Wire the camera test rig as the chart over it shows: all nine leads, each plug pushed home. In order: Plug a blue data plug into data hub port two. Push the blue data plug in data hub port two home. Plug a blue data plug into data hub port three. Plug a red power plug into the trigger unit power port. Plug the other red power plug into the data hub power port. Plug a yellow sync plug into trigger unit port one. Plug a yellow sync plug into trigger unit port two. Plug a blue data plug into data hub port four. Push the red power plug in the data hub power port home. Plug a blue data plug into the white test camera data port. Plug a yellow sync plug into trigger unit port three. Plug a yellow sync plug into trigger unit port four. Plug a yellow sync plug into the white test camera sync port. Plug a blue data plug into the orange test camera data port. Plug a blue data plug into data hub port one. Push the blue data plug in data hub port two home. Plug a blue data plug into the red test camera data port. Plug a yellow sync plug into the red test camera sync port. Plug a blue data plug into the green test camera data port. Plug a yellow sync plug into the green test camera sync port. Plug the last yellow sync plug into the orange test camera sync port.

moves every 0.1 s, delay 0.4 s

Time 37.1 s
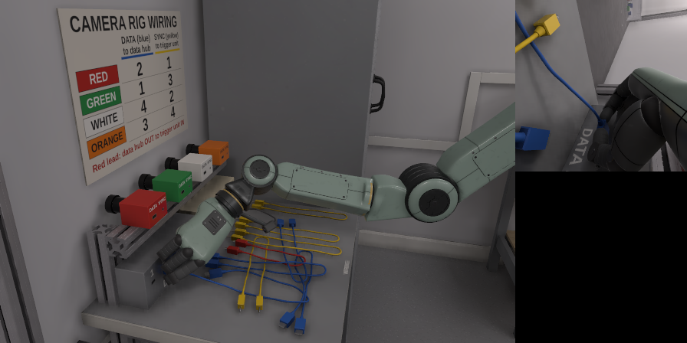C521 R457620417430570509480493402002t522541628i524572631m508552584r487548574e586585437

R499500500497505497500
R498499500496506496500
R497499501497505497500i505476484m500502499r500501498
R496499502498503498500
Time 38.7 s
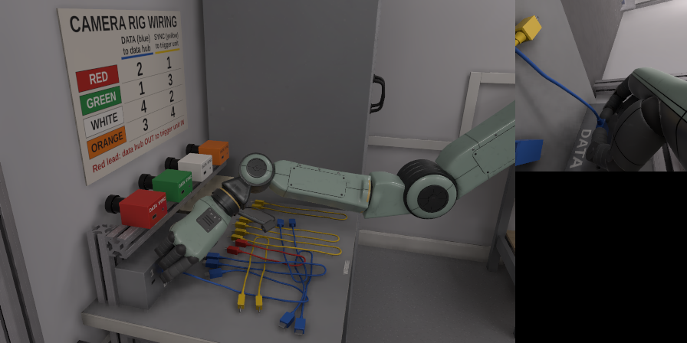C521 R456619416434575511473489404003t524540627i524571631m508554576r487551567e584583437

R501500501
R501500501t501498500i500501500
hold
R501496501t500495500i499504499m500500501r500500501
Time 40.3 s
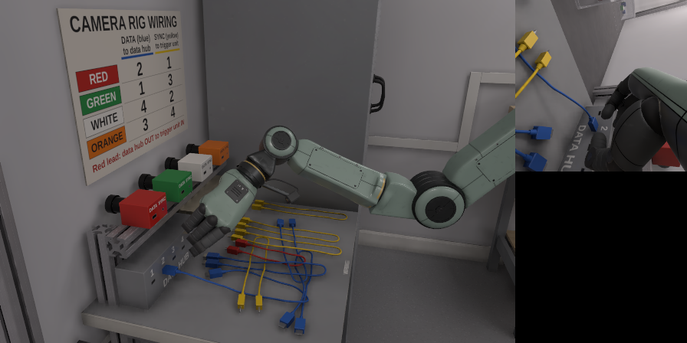C521 R472608426438578508477492403013t523534628i523579630m508552589r487549579e592590442

hold
hold
hold
R493507499500500499500
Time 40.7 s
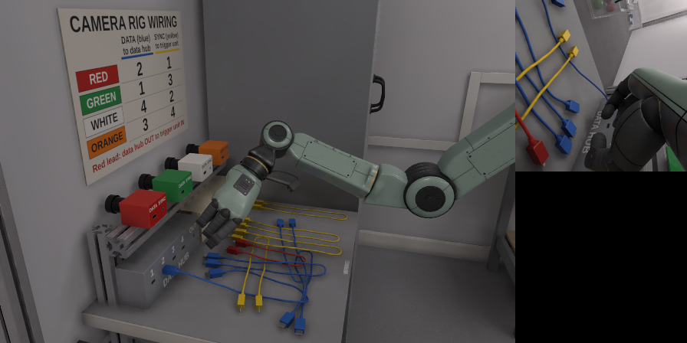C521 R476615439442581504483493402013t523533628i523579630m508552589r487549579e591588449

R486514497
R483517497
R484516499
R486514497502500500500
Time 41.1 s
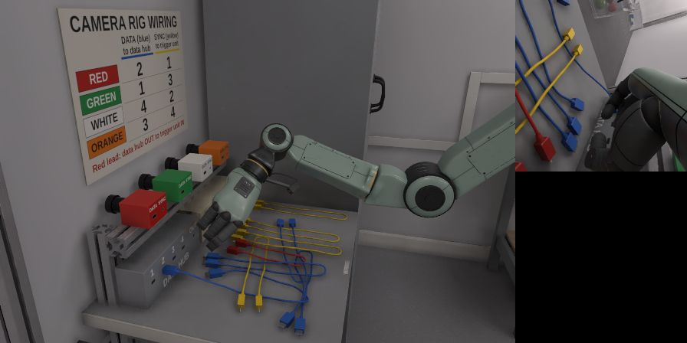C521 R476616439442582504483493402013t523533628i523579630m508552589r487549579e591588449

R487512495504500500500
R492512495
R498510499
R505506504
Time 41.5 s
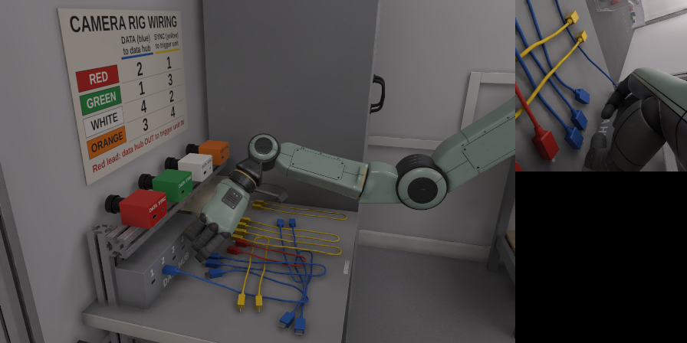C521 R469623439443582504483493402013t523533628i523579630m508552589r487549579e586583449

R510502506
R512502503
R512501500
R514501498t501500501
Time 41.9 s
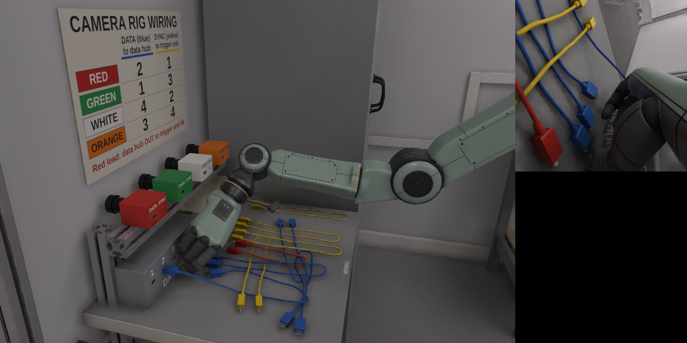C521 R465628437444582507484497401013t522534628i523579630m508552589r487549579e583580448

R515501498
R515501498
R514502498
R514502497
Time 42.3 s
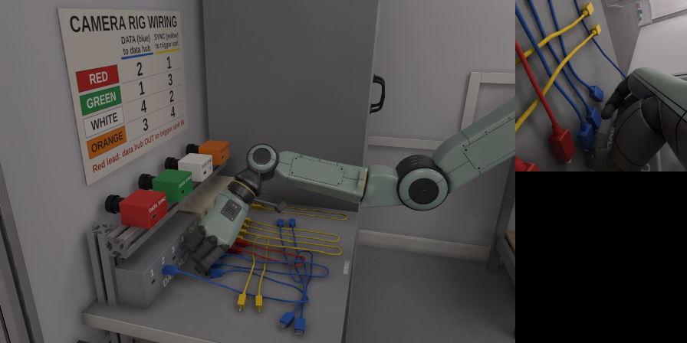C521 R470628438443582507483497401013t521534628i523579630m508552589r487549579e587585448

R513502498t502499500
R507500499t503499500
R499499500
R492500501498500500500
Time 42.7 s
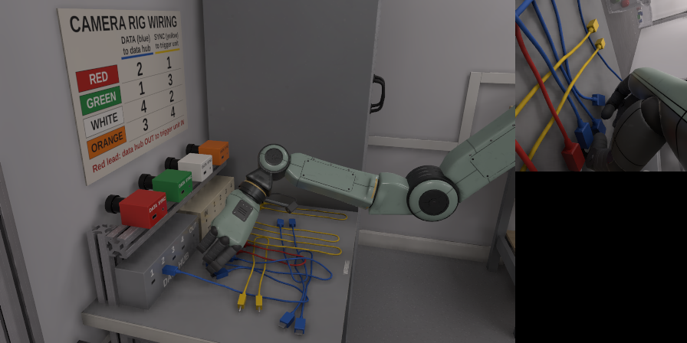C521 R476628438443582507483497401013t521534629i523579630m508552589r487549579e593590447

R489502502496500501500
R492504502
R497505500t499500500
R500504500
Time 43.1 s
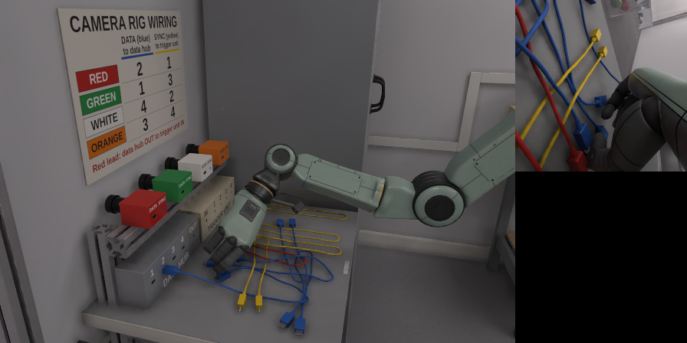C521 R479628437443582507484497401013t523534629i523579630m508552589r487549579e595592446

hold
hold
R500504499503500499500
R500504498506500499500t500499502
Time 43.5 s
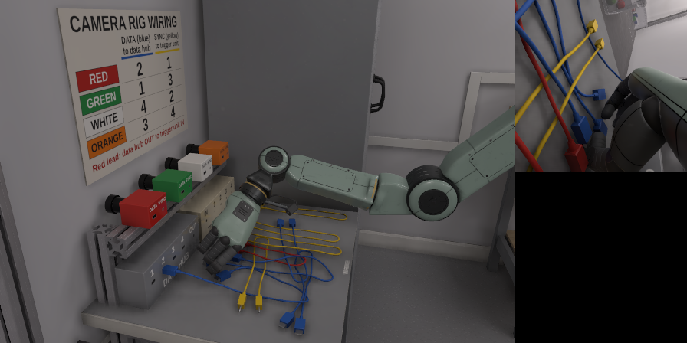C521 R475629438443582504483493402013t523534628i523579630m508552589r487549579e592590448

R500503498504499499500
hold
hold
Rt500501501i500499501
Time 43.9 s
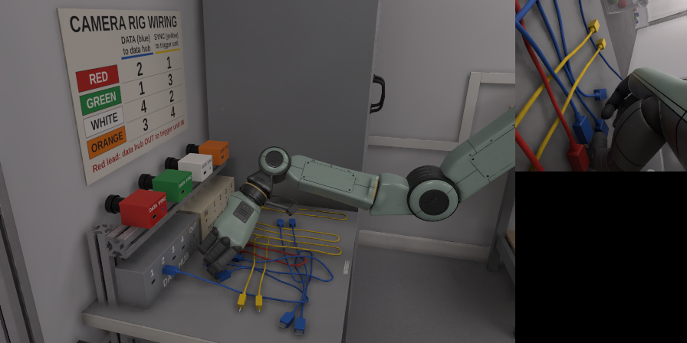C521 R475629438443582506483495402012t522534628i523579630m508552589r487549579e592590447

Rt500505500i500496501
hold
R500504501i501495500
Ri501495500
hold
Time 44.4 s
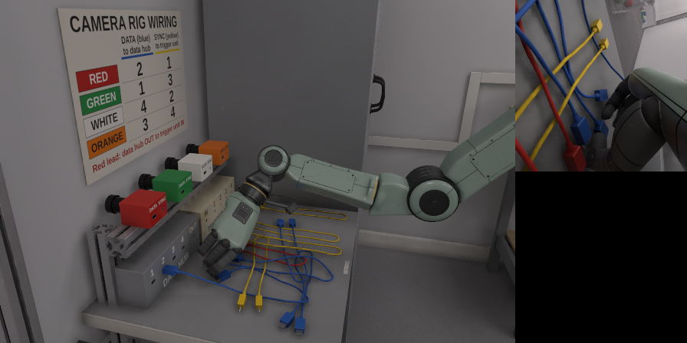C521 R475629437444582508484499401012t522534629i523579630m508552589r487549579e592590447

Rt500501500i500495500
Rt500502500
Rt501498500i500500501
Rt501501498i501497499m500500499r500500499
